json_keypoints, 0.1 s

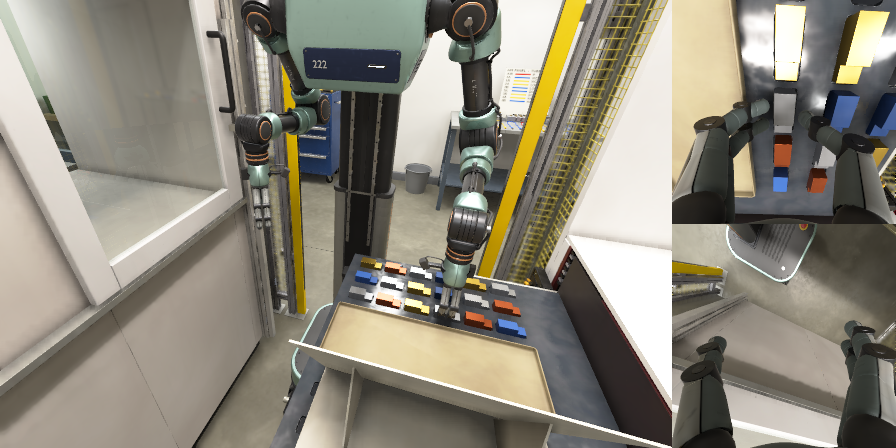R 206 -222 193, 0 0 -100, 85 52 0, 126, tips 0 -75 146, 12 74 147, -12 74 147. L 254 315 51, 0 0 -100, -100 -3 0, 32, tips 0 25 145, 12 -24 147, -12 -24 146. Base. Camera 888 231 620, -82 -27 -51, -33 94 2
{"right": {"points": [205.8, -221.7, 312.9, 144.1, -260.4, 192.8, 268.5, -183.8, 193.1], "thumb": [0.0, -74.9, 145.6], "index": [11.5, 73.7, 146.7], "middle": [-11.5, 73.7, 146.7]}, "left": {"points": [253.9, 315.3, 171.1, 228.1, 314.7, 51.1, 279.9, 316.2, 51.1], "thumb": [0.0, 24.8, 144.9], "index": [11.5, -24.0, 146.5], "middle": [-11.5, -24.2, 146.3]}, "base": [0.0, 0.0, 0.000]}

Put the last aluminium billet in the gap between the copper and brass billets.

{"right": {"points": [205.6, -221.8, 312.9, 144.0, -260.5, 192.7, 268.4, -183.8, 193.1], "index": [11.5, 73.6, 146.8], "middle": [-11.5, 73.6, 146.8]}, "left": {"points": [251.1, 312.6, 195.5, 207.1, 311.3, 75.5, 295.0, 313.9, 75.5], "thumb": [0.0, 43.8, 144.9], "index": [11.5, -43.0, 146.5], "middle": [-11.5, -43.2, 146.3]}}
